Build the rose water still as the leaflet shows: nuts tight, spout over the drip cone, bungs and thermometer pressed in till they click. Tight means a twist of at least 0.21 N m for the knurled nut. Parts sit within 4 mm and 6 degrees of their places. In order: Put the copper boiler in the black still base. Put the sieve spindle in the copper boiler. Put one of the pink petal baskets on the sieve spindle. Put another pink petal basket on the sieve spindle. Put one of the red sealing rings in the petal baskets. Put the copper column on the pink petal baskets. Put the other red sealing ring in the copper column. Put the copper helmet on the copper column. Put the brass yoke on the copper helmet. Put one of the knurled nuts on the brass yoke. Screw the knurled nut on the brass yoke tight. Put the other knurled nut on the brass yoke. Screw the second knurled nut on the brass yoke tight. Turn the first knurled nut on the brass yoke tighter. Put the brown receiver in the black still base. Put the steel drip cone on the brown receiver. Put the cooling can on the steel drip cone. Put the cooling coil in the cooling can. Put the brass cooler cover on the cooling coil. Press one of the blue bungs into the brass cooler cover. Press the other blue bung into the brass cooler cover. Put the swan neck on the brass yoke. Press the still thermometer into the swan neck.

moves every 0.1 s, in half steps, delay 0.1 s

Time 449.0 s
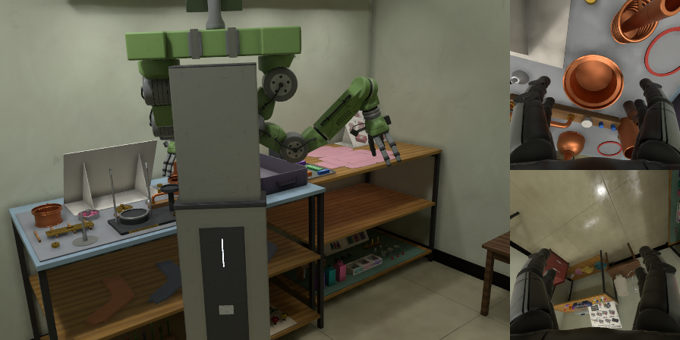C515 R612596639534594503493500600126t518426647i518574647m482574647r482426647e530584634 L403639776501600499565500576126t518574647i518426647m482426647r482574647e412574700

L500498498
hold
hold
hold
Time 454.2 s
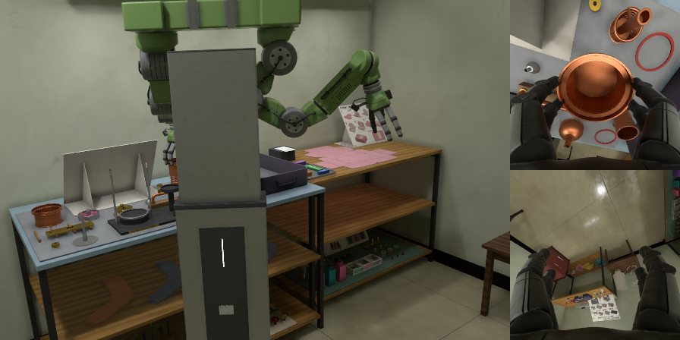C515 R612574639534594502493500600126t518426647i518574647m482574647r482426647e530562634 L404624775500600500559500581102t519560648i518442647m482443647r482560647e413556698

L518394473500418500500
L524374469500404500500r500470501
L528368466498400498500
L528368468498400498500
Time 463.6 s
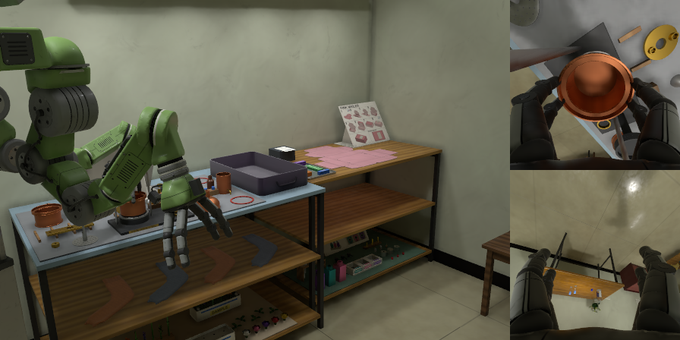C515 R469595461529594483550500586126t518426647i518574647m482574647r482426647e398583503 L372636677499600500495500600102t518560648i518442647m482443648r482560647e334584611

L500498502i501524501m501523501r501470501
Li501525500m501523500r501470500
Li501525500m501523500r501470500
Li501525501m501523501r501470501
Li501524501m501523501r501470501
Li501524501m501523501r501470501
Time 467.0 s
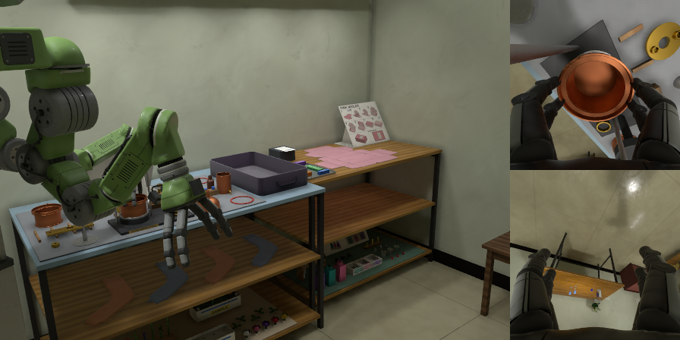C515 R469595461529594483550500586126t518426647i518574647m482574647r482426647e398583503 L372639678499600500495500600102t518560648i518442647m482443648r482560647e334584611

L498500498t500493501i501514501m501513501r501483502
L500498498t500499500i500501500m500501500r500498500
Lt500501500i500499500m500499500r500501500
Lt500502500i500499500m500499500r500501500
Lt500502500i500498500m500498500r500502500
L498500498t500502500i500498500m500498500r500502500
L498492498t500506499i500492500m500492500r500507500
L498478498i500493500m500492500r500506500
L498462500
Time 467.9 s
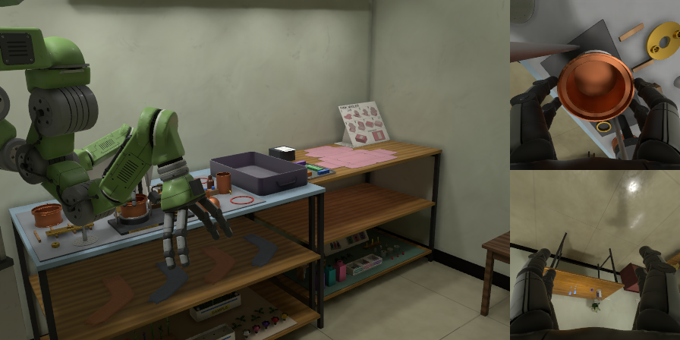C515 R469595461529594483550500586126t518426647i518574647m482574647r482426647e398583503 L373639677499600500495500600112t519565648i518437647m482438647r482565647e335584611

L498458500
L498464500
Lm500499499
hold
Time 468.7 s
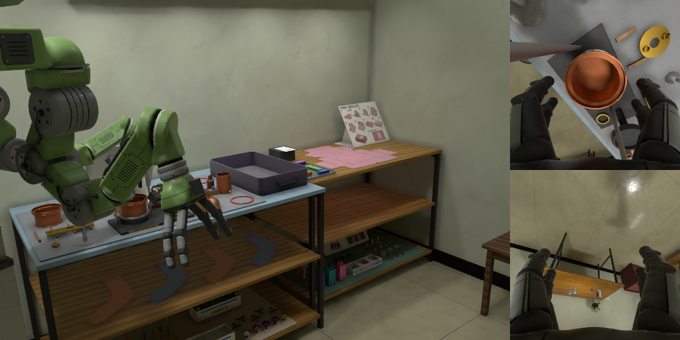C515 R469595461529594483550500586126t518426647i518574647m482574647r482426647e398583503 L373631678499600500495500600121t519569647i518431647m482431646r482569647e335581612

L503448490502492500500t500488500i500511500m500512500r500489500
L509450479504480500500t500491500i500511500m500512500r500489500
L527466448512456499500t500495500i500511500m500512500r500489500
L541486418520434499500t500496500i500511500m500512500r500489500
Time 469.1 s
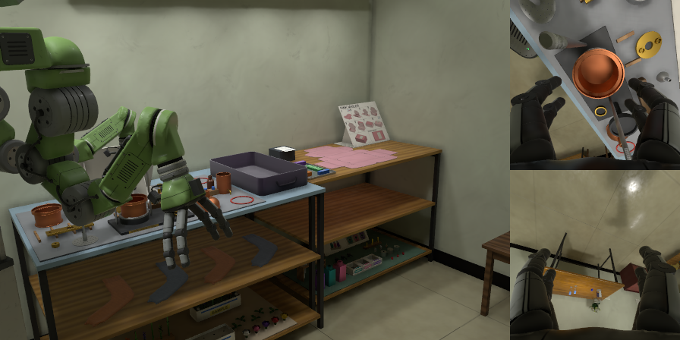C515 R469595461529594483550500586126t518426647i518574647m482574647r482426647e398583503 L374621675499600503485497599096t519556647i518444647m482445646r482556647e335578611

L542504398526418498500t500495500i500511500m500512500r500489500
L534510396526412494500t500493500i500511500m500512500r500489500
L506518402525412491500t500492500i500511500m500512500r500488500
L473520416523414491500t500491500i500512500m500512500r500488500
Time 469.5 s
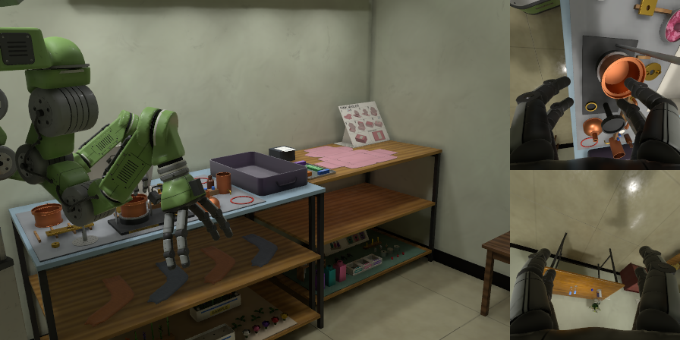C515 R469595461529594483550500586126t518426647i518574647m482574647r482426647e398583503 L382621655496598520434482573076t519549647i518457647m482459647r482543647e335589595

L430524430520416493500t500491500i500512500m500512500r500488500
L398524438520414493500t500492500i500512500m500512500r500488500
L377524447523414491500t500490500i500511500m500505500r500489500e414530427
L372522456527414490500t500488500i500506500m500505500r500494500e412524429
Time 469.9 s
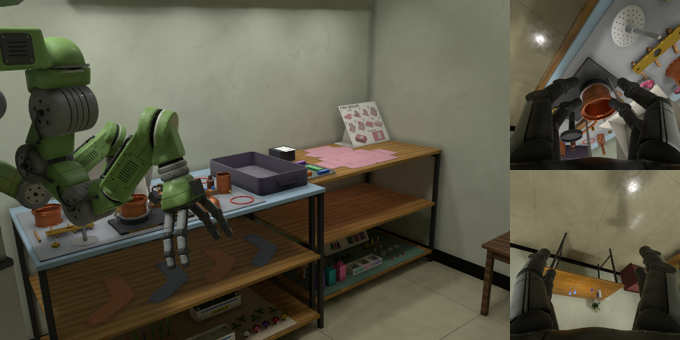C515 R469595461529594483550500586126t518426647i518574647m482574647r482426647e398583503 L367625641486594530404480519052t519539647i518471647m482473647r482529647e324598579

L371514474531414488500t500488500i500505500m500503500r500496500
L376508491533418484500t500499499i500504499r500497499
L402504502529434486500t500495498i500511497m500512497r500489497
L432504506523454489500t500495500i500501500m500501500r500499500
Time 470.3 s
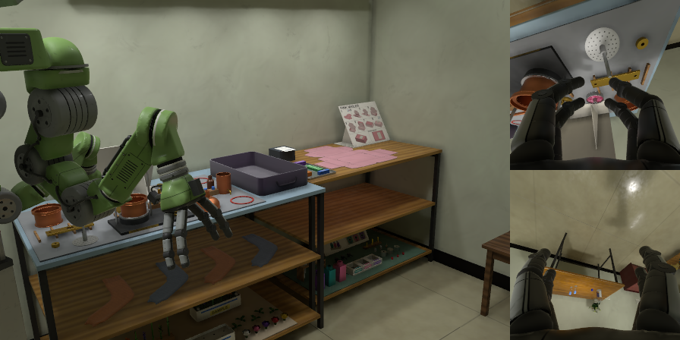C515 R469595461529594483550500586126t518426647i518574647m482574647r482426647e398583503 L342628637476589540409494460035t519529646i518477647m482477646r482523646e308604565

L464504504512474495500t500492499i500507498m500507498r500493498
L484502501t500501501i500495501m500495501r500505501
Lt500500501i500498500m500498500r500502500
Lt500500501i500495502m500495502r500505502
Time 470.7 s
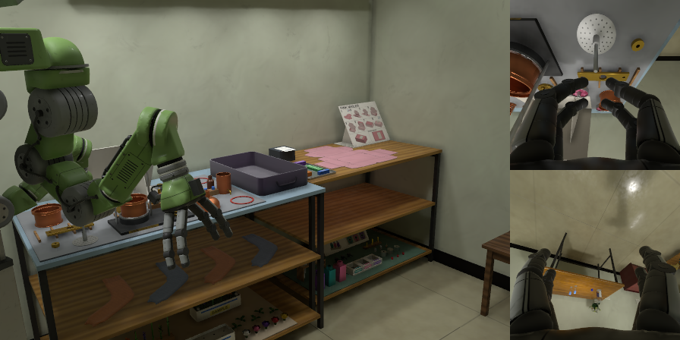C515 R469595461529594483550500586126t518426647i518574647m482574647r482426647e398583503 L336628638473587542416501446027t519524646i518481646m482481645r482519645e304606561

Li500497501m500497501r500503501
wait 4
L500502502
hold
hold
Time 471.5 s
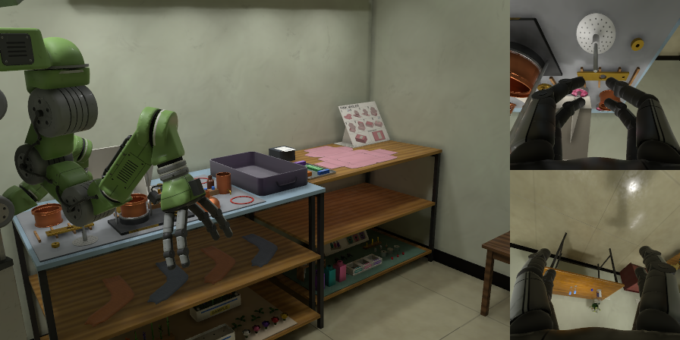C515 R469595461529594483550500586126t518426647i518574647m482574647r482426647e398583503 L336628638473587542416500446030t519523647i518477647m482477647r482523647e304606561

hold
L498522498
L498546498
L498558496
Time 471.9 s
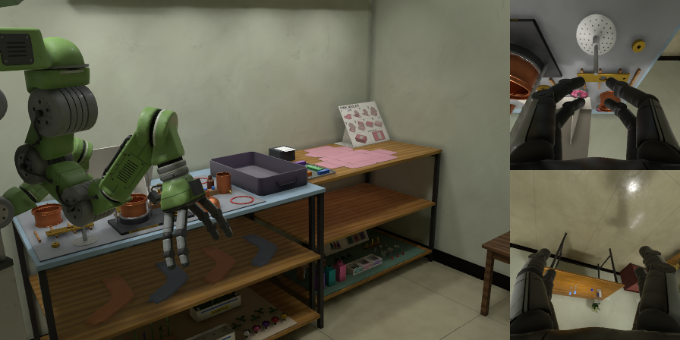C515 R469595461529594483550500586126t518426647i518574647m482574647r482426647e398583503 L336631638473587542416500446030t519523647i518477647m482477647r482523647e304606561

L496552498
L496532498
hold
hold
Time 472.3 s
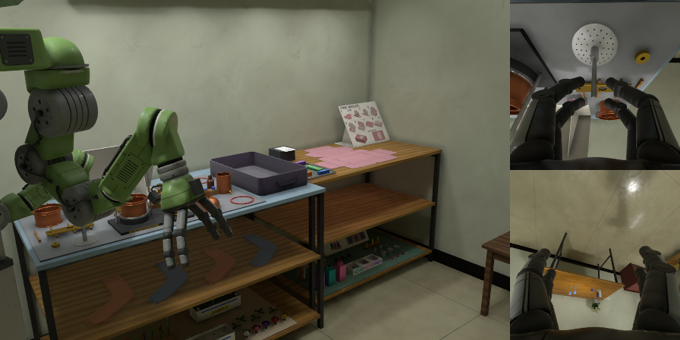C515 R469595461529594483550500586126t518426647i518574647m482574647r482426647e398583503 L335640638473587542416500446030t519523647i518477647m482477647r482523647e301609558

hold
L500502500t500497500i500503500m500503500r500497500
Lt500494500i500505500m500505500r500495500
L500502502i500505500m500505500r500495500
L500500502t500494500i500505500m500505500r500495500
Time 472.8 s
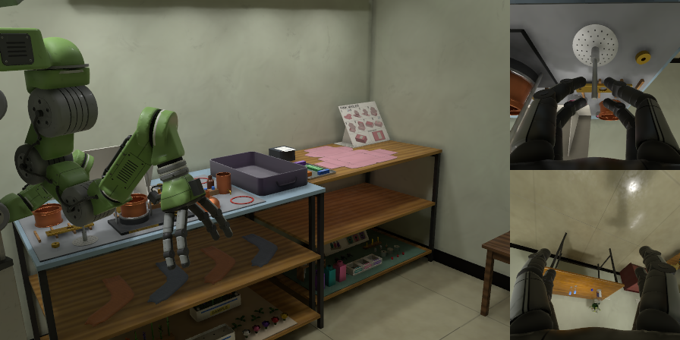C515 R469595461529594483550500586126t518426647i518574647m482574647r482426647e398583503 L336640638473587542416500446023t519519647i518480647m482480647r482520647e301609558

Lt500495500i500506500m500505500r500495500
Lt500495500m500505500r500495500
Lt500495500i500506500m500505500r500495500
Lt500495500i500506500m500505500r500495500
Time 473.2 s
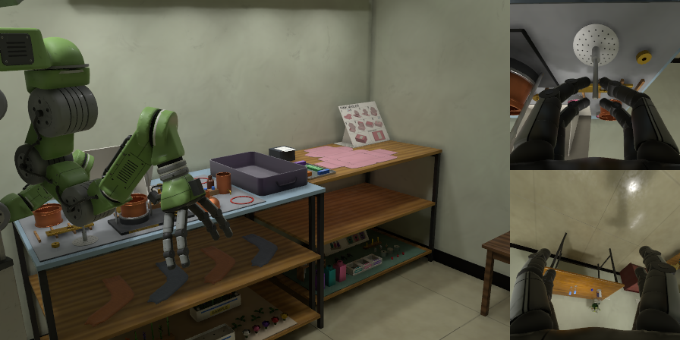C515 R469595461529594483550500586126t518426647i518574647m482574647r482426647e398583503 L336640638473587542416500446010t519513647i518486647m482485647r482515647e301609558

Lt500495500i500506500m500505500r500495500
Lt500500499i500506500m500505500r500495500
Li500501499m500505500r500495500
Lm500505500r500494500
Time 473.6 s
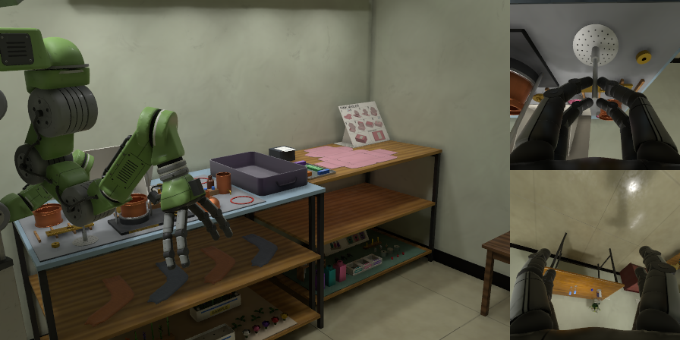C515 R469595461529594483550500586126t518426647i518574647m482574647r482426647e398583503 L336640638473587542416500446005t519511647i518490648m482491647r482509647e301609558

L498500500500498500500t500495498i500506497m500503498r500497498
Lt500491498i500512496m500508496r500492496
L500500500500500500500t500488496i500517493m500513493r500487493
Li500517492r500487493
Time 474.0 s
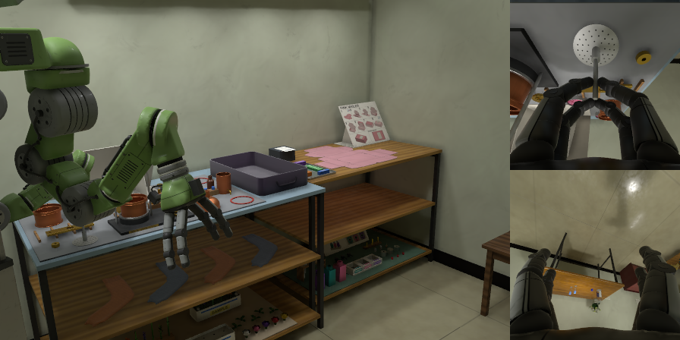C515 R469595461529594483550500586126t518426647i518574647m482574647r482426647e398583503 L336640638473587542416500445003t519510647i518491647m482494646r482506646e301609559

Lt500489495
Lm500512494r500488494
Li500516493
L500496500
L500482500
L502462498
L514446499t500490496i500514494m500510495r500491495
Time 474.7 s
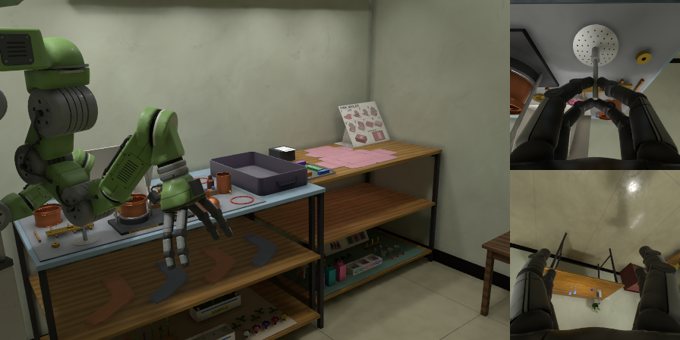C515 R469595461529594483550500586126t518426647i518574647m482574647r482426647e398583503 L336639638473587542416500446002t519509647i518491647m482494646r482505645e302609559

L532436500t500491496i500513495m500509496r500492496
L560430500t500490496i500514494m500510496r500490496
L584428501t500489495i500516492m500511494r500489494
L595428518502500498500i500517492m500512494r500488494
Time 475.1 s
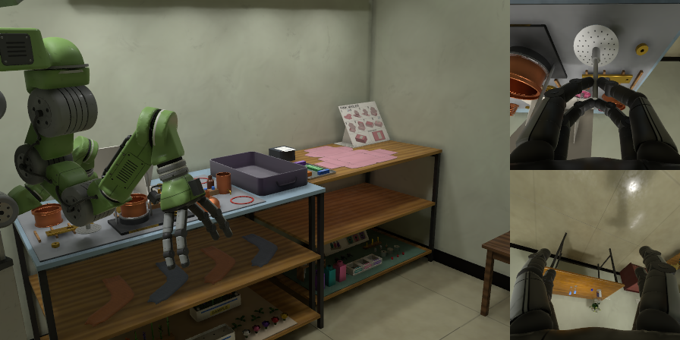C515 R469595461529594483550500586126t518426647i518574647m482574647r482426647e398583503 L342627638473586542416500446002t519509647i518491647m482494646r482506645e308606565

L594430536
L589432553502498498500
L582436563502498496500
L578444575502500496500
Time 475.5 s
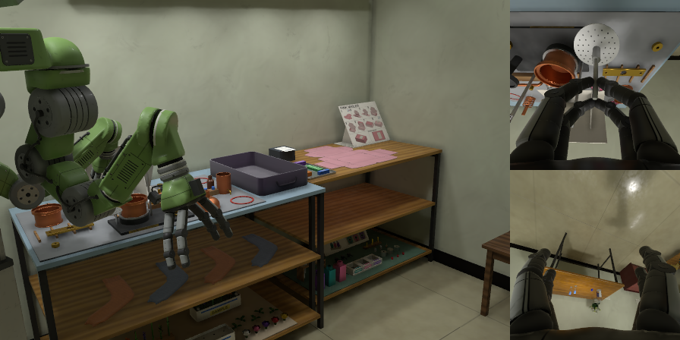C515 R469595461529594483550500586126t518426647i518574647m482574647r482426647e398583503 L362613644473586543417501445002t519509647i518491647m482495645r482506645e324596577

L567452582
L543466583
L515482581
L487500587500500500500
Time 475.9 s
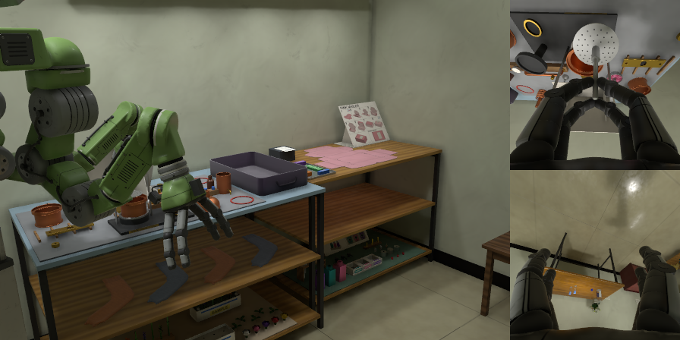C515 R469595461529594483550500586126t518426647i518574647m482574647r482426647e398583503 L376603661473586543417502444002t519509647i518491647m482495645r482506645e341587591

L470512592498500502500
L468526574
L473534548500502500500
L485540523
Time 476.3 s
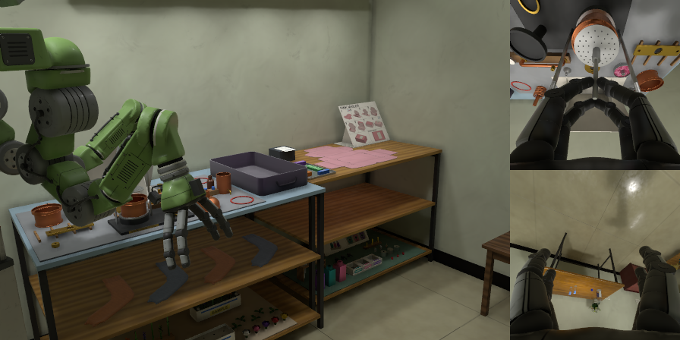C515 R469595461529594483550500586126t518426647i518574647m482574647r482426647e398583503 L373605678471586541417499444002t519509647i518491647m482495645r482506645e343587602

L494538506
L496522500
hold
hold
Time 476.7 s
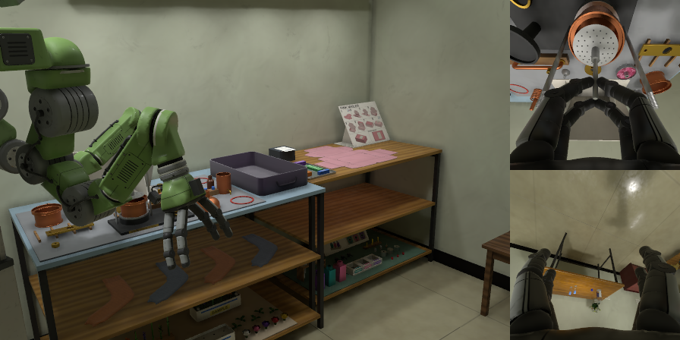C515 R469595461529594483550500586126t518426647i518574647m482574647r482426647e398583503 L371612681472586542417499445002t519509647i518491647m482495645r482506645e342590603

hold
hold
hold
hold
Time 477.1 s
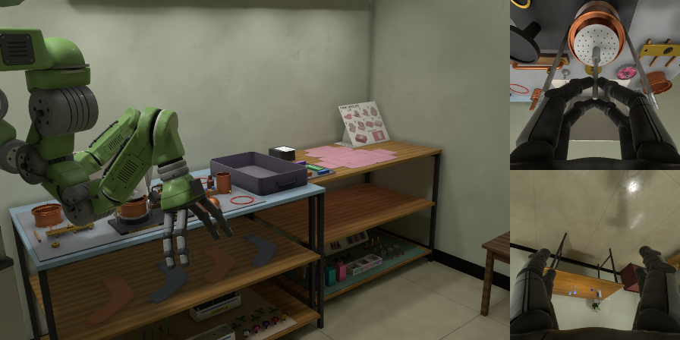C515 R469595461529594483550500586126t518426647i518574647m482574647r482426647e398583503 L371612681472586542417500445002t519509647i518491647m482495645r482506645e341590602

L498498498
hold
L498498498
hold
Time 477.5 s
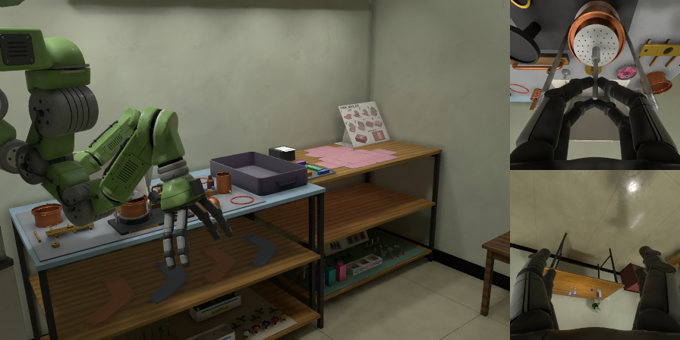C515 R469595461529594483550500586126t518426647i518574647m482574647r482426647e398583503 L371612681472586542417500445002t519509647i518491647m482495645r482506645e341590602

hold
L498502496500500498500
L498506494
L498504494500500498500
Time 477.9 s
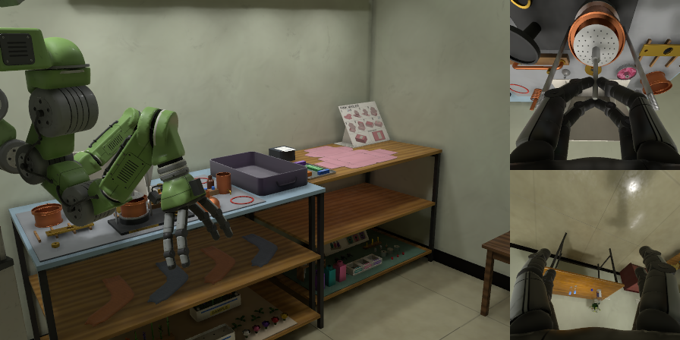C515 R469595461529594483550500586126t518426647i518574647m482574647r482426647e398583503 L371612681472586542417500445002t519509647i518491647m482495645r482506645e341591602

hold
hold
hold
hold
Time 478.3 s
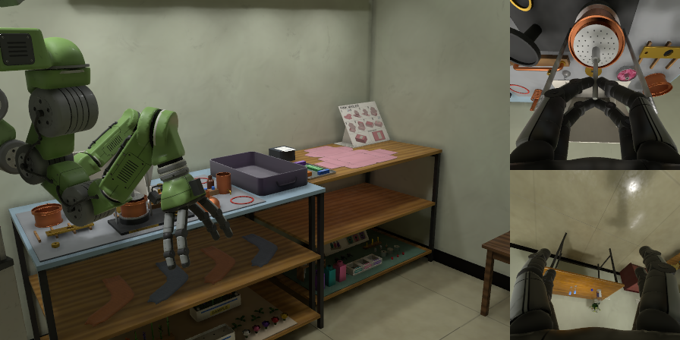C515 R469595461529594483550500586126t518426647i518574647m482574647r482426647e398583503 L371613680473587542417501445002t519509647i518491647m482495645r482506645e341591602

L496500500
L496500502500500502500
L494502502
L496504500
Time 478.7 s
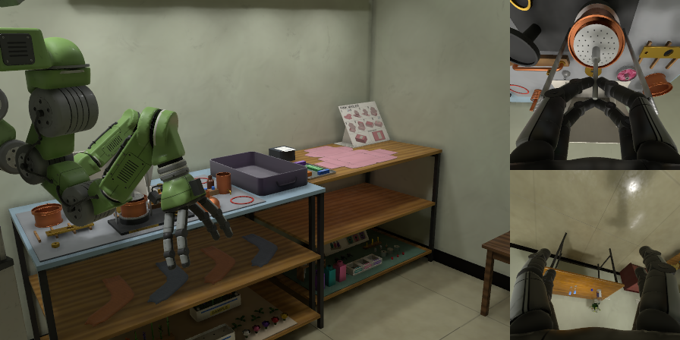C515 R469595461529594483550500586126t518426647i518574647m482574647r482426647e398583503 L371614680472586542417500445002t519509647i518491647m482495645r482506645e341591602

L494508500
L496508500
L496506500
hold
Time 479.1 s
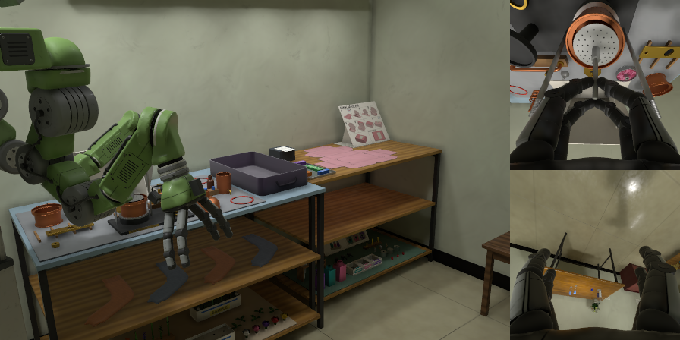C515 R469595461529594483550500586126t518426647i518574647m482574647r482426647e398583503 L370615680472586542417500445002t519509647i518491647m482495645r482506645e340592602

hold
hold
L500498498
L502498496500500498500
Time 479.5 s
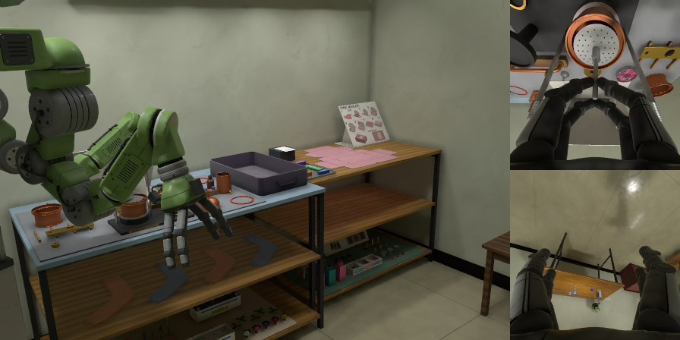C515 R469595461529594483550500586126t518426647i518574647m482574647r482426647e398583503 L370616681472586542417500445002t519509647i518491647m482495645r482506645e340592601

hold
L498498498500500498500
L498498498
hold
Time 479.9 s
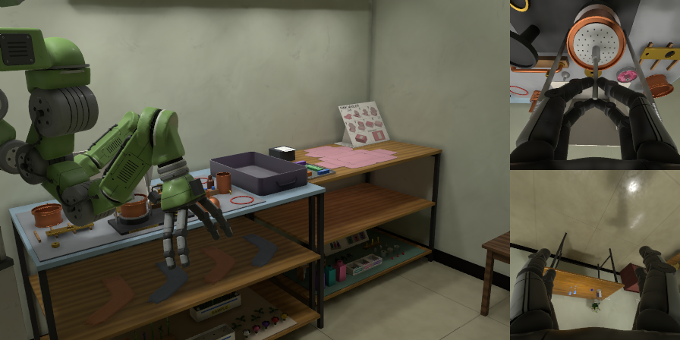C515 R469595461529594483550500586126t518426647i518574647m482574647r482426647e398583503 L371616680473587542417501445002t519509647i518491647m482495645r482506645e340592601

hold
hold
hold
hold
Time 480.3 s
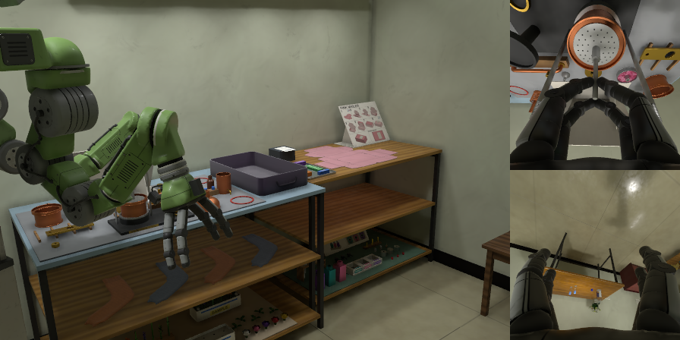C515 R469595461529594483550500586126t518426647i518574647m482574647r482426647e398583503 L371616680473587542417501445002t519509647i518491647m482495645r482506645e340592601

L500502500
L500504500
L500506498
L498506498i501516492
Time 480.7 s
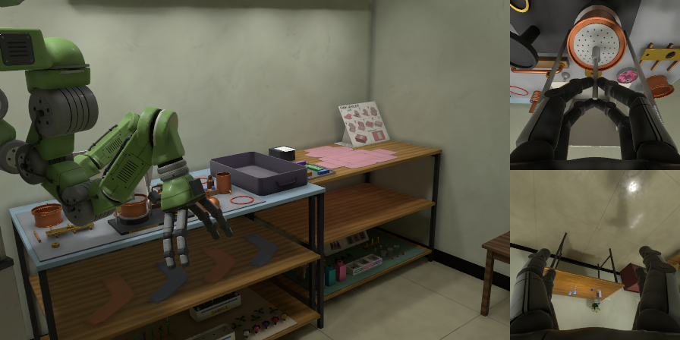C515 R469595461529594483550500586126t518426647i518574647m482574647r482426647e398583503 L371616680473587542417501445002t519509647i518491647m482495645r482506645e340592601

Li501516492
Li501516492
Li501516493
hold
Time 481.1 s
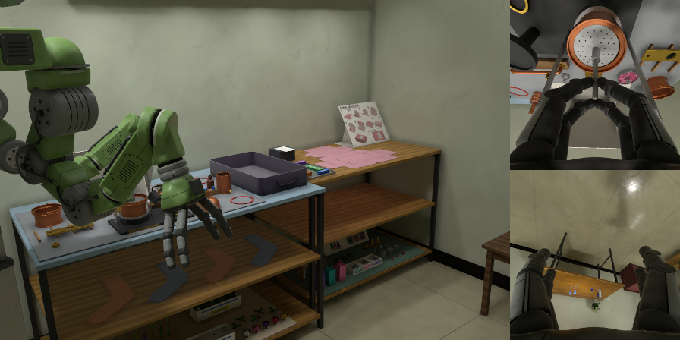C515 R469595461529594483550500586126t518426647i518574647m482574647r482426647e398583503 L371617680473587542417501445002t519509647i518491647m482495645r482506645e340593601

hold
L500514498
L500530496
L500544498
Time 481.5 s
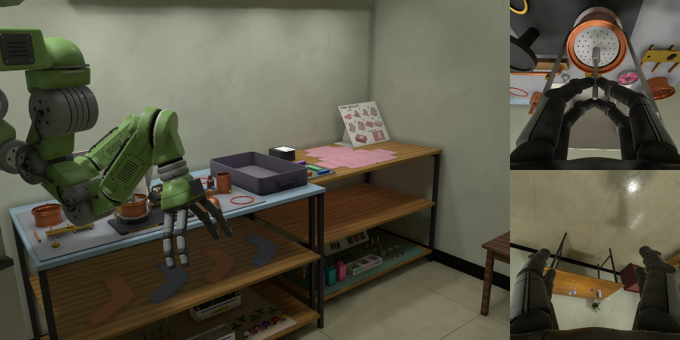C515 R469595461529594483550500586126t518426647i518574647m482574647r482426647e398583503 L371619680473587542417501445002t519509647i518491647m482495645r482506645e340593601

L498546500500500498500i501516492
L498544500i501516492
L496536498i501516492
L496520498t499489495i501516493
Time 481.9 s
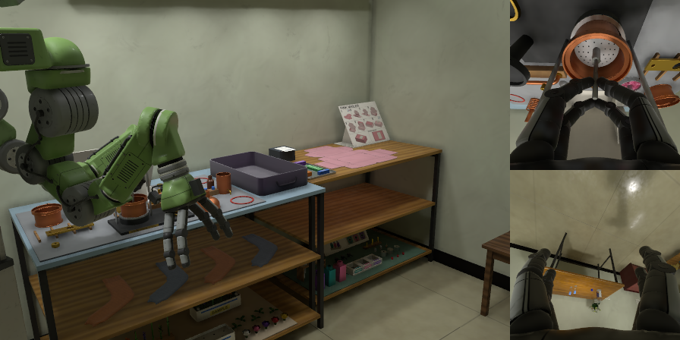C515 R469595461529594483550500586126t518426647i518574647m482574647r482426647e398583503 L372629680473587542417501445002t519509647i518491647m482495645r482506645e339596599

L498506498i501516493
Li501516493
Li501516493
Lt500491496i501512495m500509496r500491496
Lt500497499i500504499m500503499r500497499
Lt500501500i500499500m500499500r500501500
Lt500501500i500499500m500499500r500501500
Lt500502500i500498500m500498500r500502500
